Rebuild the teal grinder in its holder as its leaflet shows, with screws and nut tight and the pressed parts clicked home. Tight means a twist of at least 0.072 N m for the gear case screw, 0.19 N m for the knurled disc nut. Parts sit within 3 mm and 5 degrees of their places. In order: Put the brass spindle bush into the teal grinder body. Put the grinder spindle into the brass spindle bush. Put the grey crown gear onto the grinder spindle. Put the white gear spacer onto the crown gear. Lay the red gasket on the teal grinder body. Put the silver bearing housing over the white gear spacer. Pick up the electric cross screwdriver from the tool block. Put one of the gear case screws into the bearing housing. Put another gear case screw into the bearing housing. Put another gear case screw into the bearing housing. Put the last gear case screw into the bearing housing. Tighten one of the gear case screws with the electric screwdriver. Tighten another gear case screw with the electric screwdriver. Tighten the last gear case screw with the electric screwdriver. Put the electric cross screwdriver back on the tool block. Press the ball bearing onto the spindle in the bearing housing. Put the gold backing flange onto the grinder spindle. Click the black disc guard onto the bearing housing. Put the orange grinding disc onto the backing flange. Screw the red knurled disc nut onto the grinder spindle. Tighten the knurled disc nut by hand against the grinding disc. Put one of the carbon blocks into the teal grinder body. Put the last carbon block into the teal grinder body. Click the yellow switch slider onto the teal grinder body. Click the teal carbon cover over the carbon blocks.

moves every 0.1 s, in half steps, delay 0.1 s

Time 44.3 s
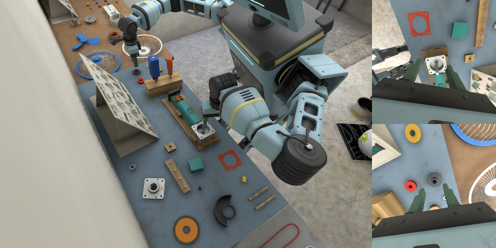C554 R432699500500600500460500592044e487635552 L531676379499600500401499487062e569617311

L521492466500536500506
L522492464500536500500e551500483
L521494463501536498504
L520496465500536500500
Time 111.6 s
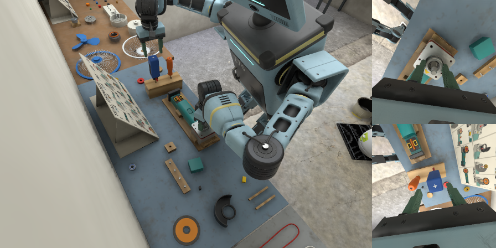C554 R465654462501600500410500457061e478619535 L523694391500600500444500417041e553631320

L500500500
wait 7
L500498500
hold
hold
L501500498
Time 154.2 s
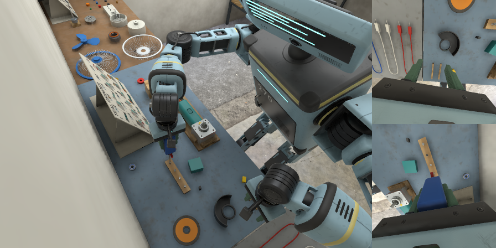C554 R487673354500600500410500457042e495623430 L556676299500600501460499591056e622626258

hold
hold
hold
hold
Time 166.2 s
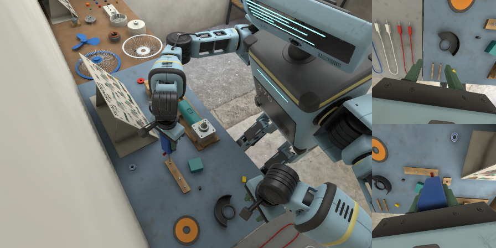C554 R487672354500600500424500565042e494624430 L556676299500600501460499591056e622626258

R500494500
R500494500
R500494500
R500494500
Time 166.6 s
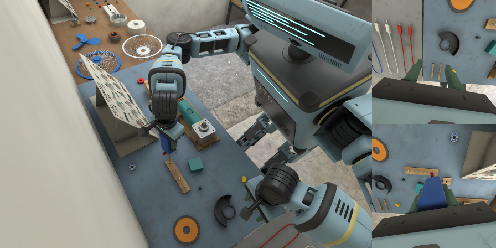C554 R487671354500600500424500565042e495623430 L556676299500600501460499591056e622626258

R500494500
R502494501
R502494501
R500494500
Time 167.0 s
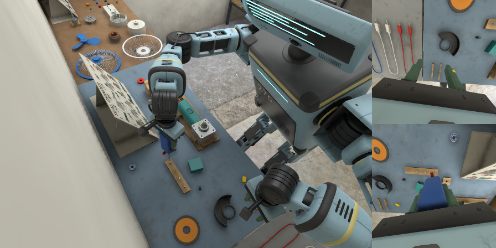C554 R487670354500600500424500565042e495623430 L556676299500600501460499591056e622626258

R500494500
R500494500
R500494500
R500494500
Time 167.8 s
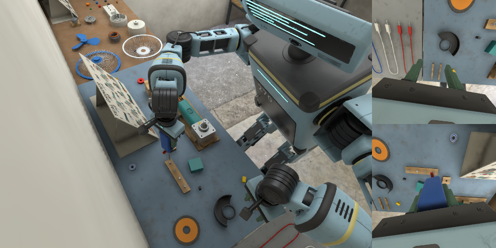C554 R487668354500600500424500565042e495622430 L556676299500600501460499591056e622626258

hold
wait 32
R500496500
R500492500
R500490500
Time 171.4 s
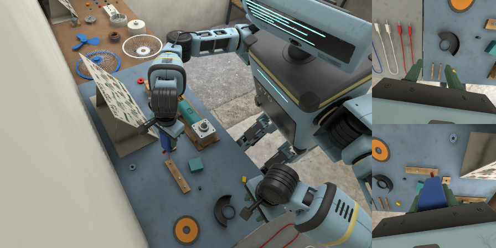C554 R487668354500600500424500565042e495622430 L556676299500600501460499591056e622626258

R500490500
R500490500
R502490501
R502490501
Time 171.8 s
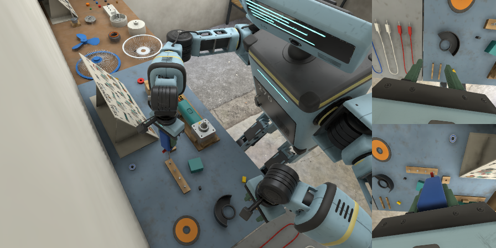C554 R487666354500600500424500565042e495621430 L556676299500600501460499591056e622626258

R500490500
R500490500
R500490500
R499490502
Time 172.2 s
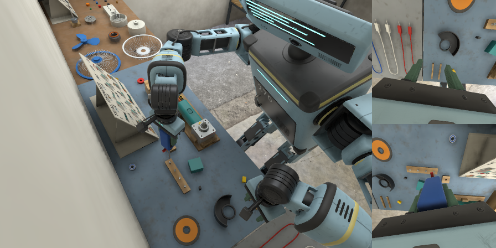C554 R487664354500600500424500565042e495621430 L556676299500600501460499591056e622626258

R499492502
R500494500
hold
hold
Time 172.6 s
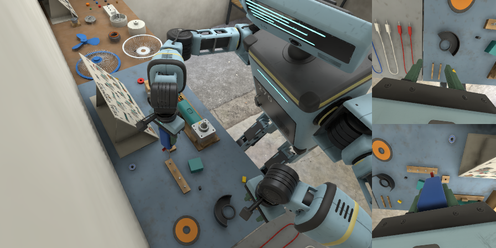C554 R487663354500600500424500565042e495620430 L556676299500600501460499591056e622626258

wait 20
R500502500
R500504500
R500506500
R500504500
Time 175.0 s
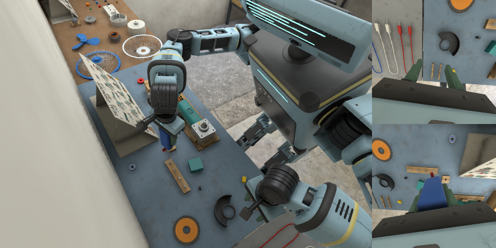C554 R487664354500600500424500565042e495620430 L556676299500600501460499591056e622626258

R500504500
R500504500
R500504500
R500504500
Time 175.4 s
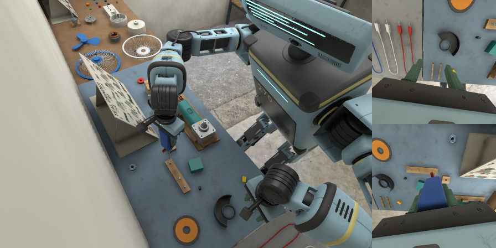C554 R487665354500600500424500565042e495621430 L556676299500600501460499591056e622626258

R500504500
R502504501
R502504501
R500506500
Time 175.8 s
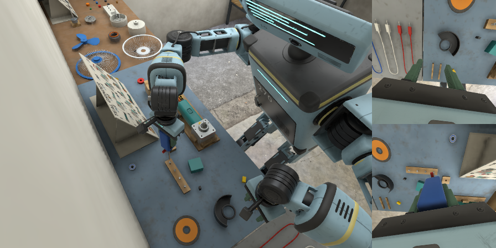C554 R487666354500600500424500565042e495622430 L556676299500600501460499591056e622626258

R500506500
R501504498
R501504498
R500504500
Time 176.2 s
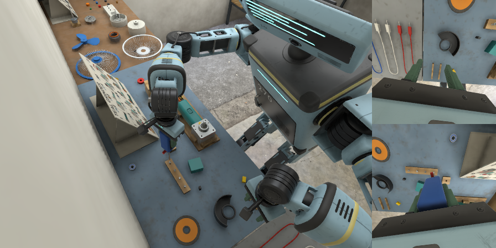C554 R487668354500600500424500565042e495623430 L556676299500600501460499591056e622626258

R500504500
R500504500
R501504498
R501504498
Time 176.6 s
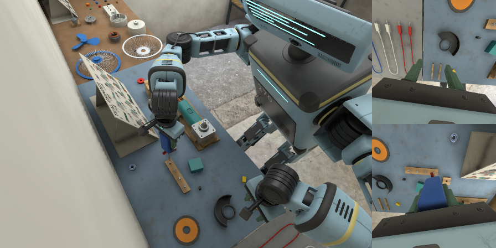C554 R487670354500600500424500565042e495624430 L556676299500600501460499591056e622626258

R502504501
R502506501
R500506500
R500504500
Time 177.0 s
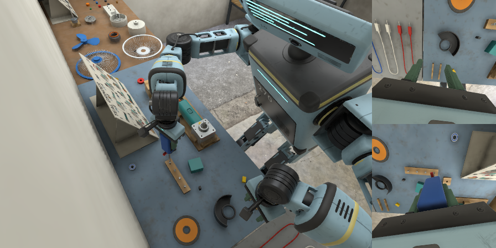C554 R487671354500600500424500565042e495624430 L556676299500600501460499591056e622626258

hold
hold
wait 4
R500500500
R500502500
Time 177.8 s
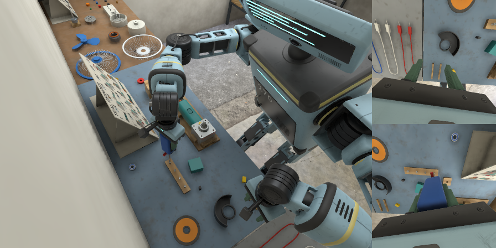C554 R487672354500600500424500565042e495625430 L556676299500600501460499591056e622626258

R500502500
R500502500
R500502500
R500502500
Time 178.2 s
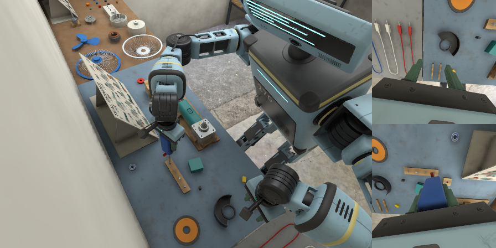C554 R487673354500600500424500565042e495625430 L556676299500600501460499591056e622626258

R500502500
hold
hold
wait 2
R500498500
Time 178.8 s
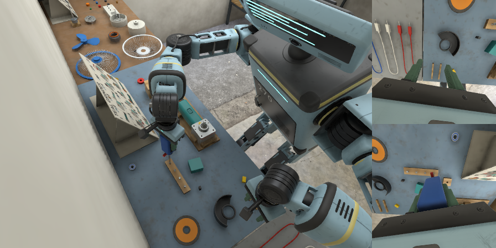C554 R487673354500600500424500565042e495625430 L556676299500600501460499591056e622626258

hold
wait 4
R500496500
R500494500
hold
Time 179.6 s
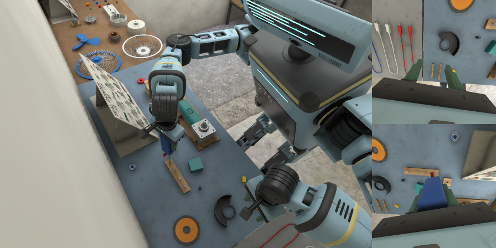C554 R487673354500600500424500565042e494625430 L556676299500600501460499591056e622626258

R500494500
R499496502
hold
R499498502
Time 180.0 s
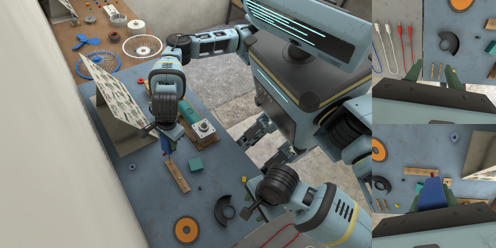C554 R487672354500600500424500565042e494625430 L556676299500600501460499591056e622626258

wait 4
R500500500
hold
R500502500
R500502500
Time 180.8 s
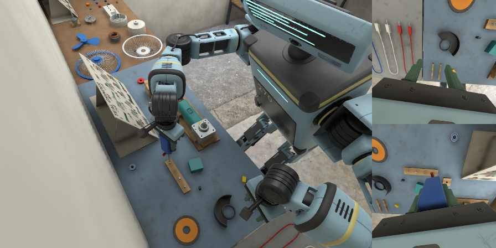C554 R487672354500600500424500565042e494625430 L556676299500600501460499591056e622626258

R500502500
R500502500
hold
hold
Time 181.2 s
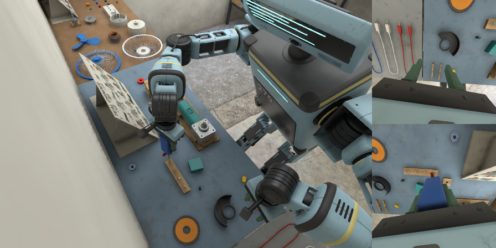C554 R487673354500600500424500565042e494626430 L556676299500600501460499591056e622626258

hold
hold
hold
hold
R499500502
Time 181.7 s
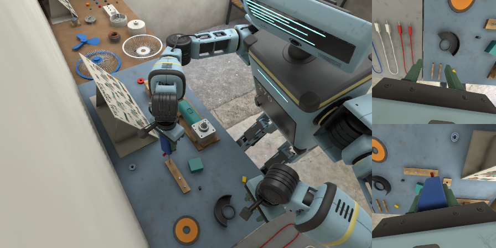C554 R487673354500600500424500565042e494626430 L556676299500600501460499591056e622626258

hold
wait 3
R500498500
R500496500
hold
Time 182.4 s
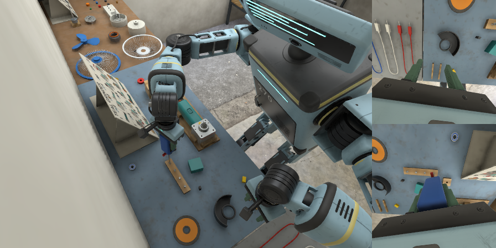C554 R487673354500600500424500565042e494626430 L556676299500600501460499591056e622626258

R500494500
hold
R502496501
hold
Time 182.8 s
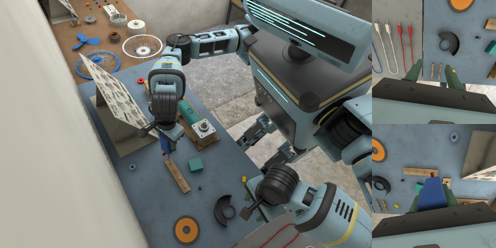C554 R487672354500600500424500565042e494625430 L556676299500600501460499591056e622626258

R502498501
hold
hold
hold
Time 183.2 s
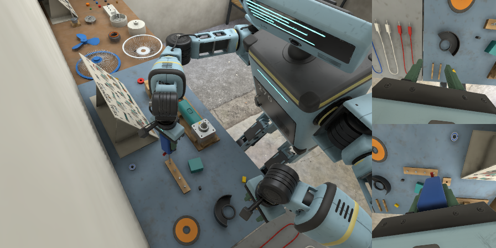C554 R487672354500600500424500565042e494625430 L556676299500600501460499591056e622626258

hold
R500500500
R500502500
R503504499
hold
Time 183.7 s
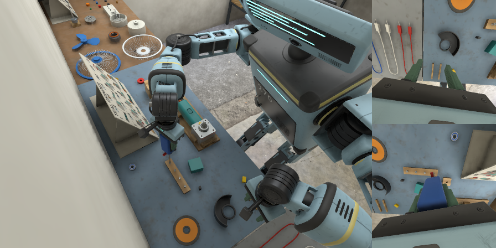C554 R487673354500600500424500565042e494626430 L556676299500600501460499591056e622626258

R500502500
hold
hold
hold
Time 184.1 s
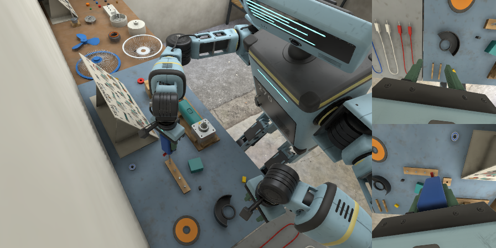C554 R487673354500600500424500565042e494626430 L556676299500600501460499591056e622626258

hold
hold
hold
R500500500
hold
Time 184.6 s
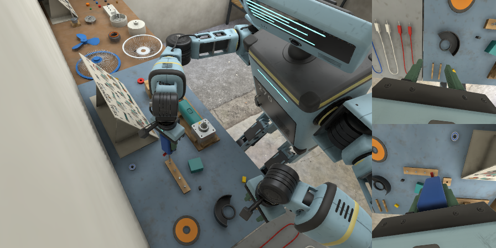C554 R487673354500600500424500565042e494626430 L556676299500600501460499591056e622626258

hold
hold
hold
R500498500
R500496500
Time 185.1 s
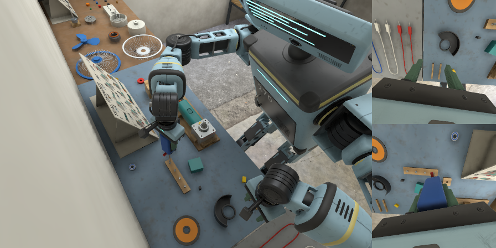C554 R487673354500600500424500565042e494626430 L556676299500600501460499591056e622626258

R500494500
hold
hold
R501498498
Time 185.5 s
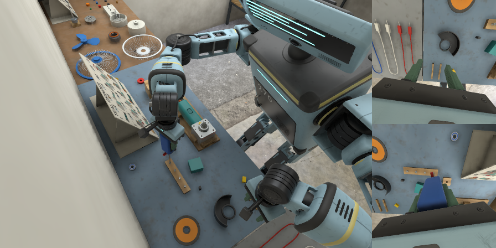C554 R487672354500600500424500565042e494626430 L556676299500600501460499591056e622626258

hold
R501498498
hold
hold
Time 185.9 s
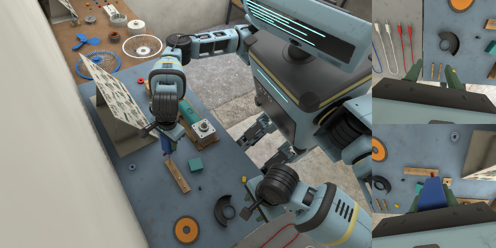C554 R487672354500600500424500565042e494625430 L556676299500600501460499591056e622626258

hold
hold
R502500501
R502502501
hold
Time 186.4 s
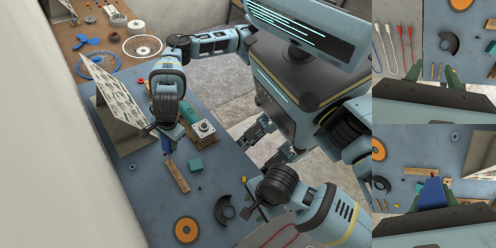C554 R488673354500600500424500565042e494626430 L556676299500600501460499591056e622626258

R500502500
hold
hold
hold
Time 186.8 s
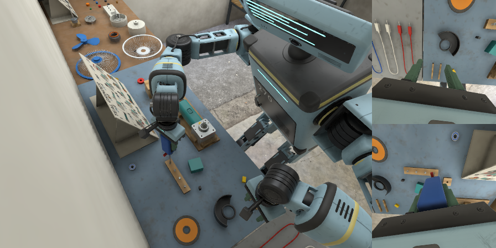C554 R488673354500600500424500565042e494626430 L556676299500600501460499591056e622626258

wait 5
R500500500
hold
hold
hold
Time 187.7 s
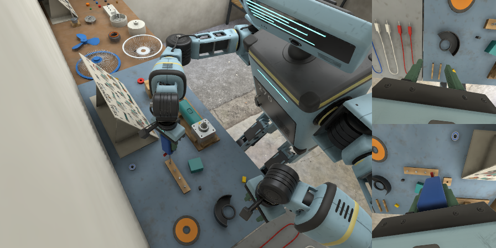C554 R488673354500600500424500565042e494626430 L556676299500600501460499591056e622626258

R500498500
R500496500
R500494500
hold
hold
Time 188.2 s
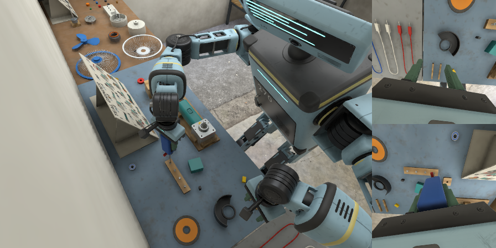C554 R488673354500600500424500565042e494626430 L556676299500600501460499591056e622626258

R499498497
hold
hold
hold
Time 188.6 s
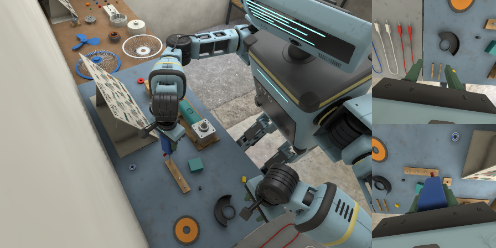C554 R487672354500600500424500565042e495626430 L556676299500600501460499591056e622626258

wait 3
R500500500
hold
R500502500
R500502500
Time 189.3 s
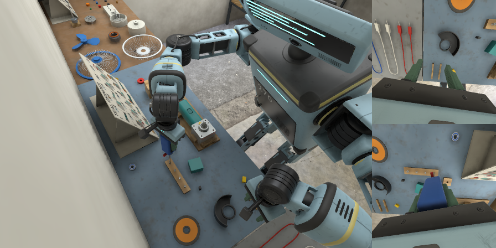C554 R487673354500600500424500565042e495626430 L556676299500600501460499591056e622626258

R500502500
R500504500
R500502500
hold
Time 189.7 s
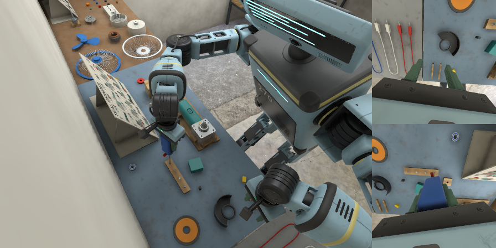C554 R487673354500600500424500565042e495626430 L556676299500600501460499591056e622626258

hold
hold
hold
R500500500
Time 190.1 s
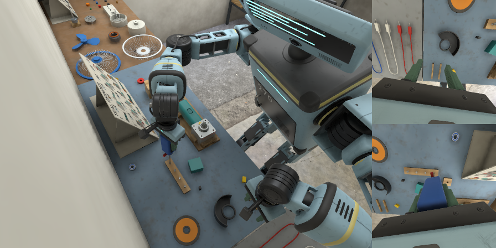C554 R487673354500600500424500565042e495626430 L556677299500600501460499591056e622626258

hold
hold
hold
hold
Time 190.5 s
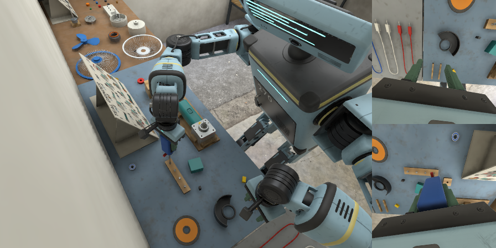C554 R487673354500600500424500565042e495626430 L556676299500600501460499591056e622626258

R500498500
R500496500
hold
R500494500
hold
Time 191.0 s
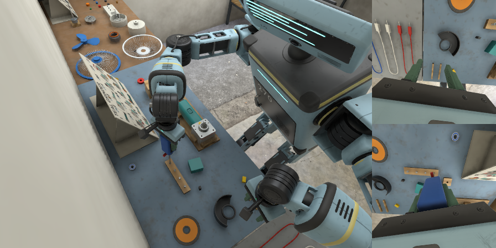C554 R487673354500600500424500565042e495626430 L556676299500600501460499591056e622626258

R498496499
hold
hold
hold
